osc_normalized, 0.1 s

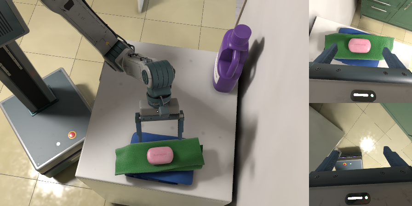R 724 -240 920, 0 0 -100, 0 -100 0, 110. L 685 290 1043, 48 -31 -82, -53 -85 0, 110. Camera 902 110 1922, -33 24 -91, 59 81 0

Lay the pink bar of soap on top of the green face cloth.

done
